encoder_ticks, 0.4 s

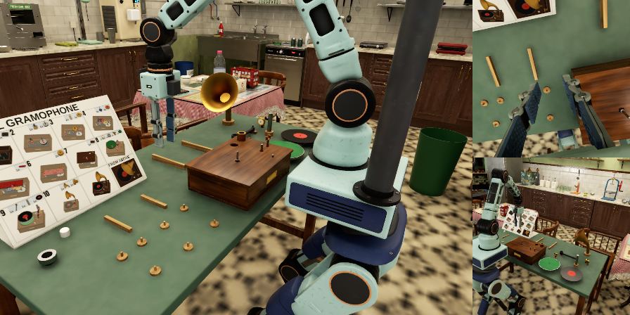R joints -14 24 3 104 -2 52 14, 485 134 195, 0 0 -100, 7 -100 0, 41. Torso joints 354. Base. Camera -117 753 530, 46 -78 -42, -85 -52 3
1891,2320,2086,3232,2027,2640,2204,41,354,0,0,2048

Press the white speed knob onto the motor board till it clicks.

1891,2320,2086,3233,2027,2640,2204,41,354,-2,54,2048
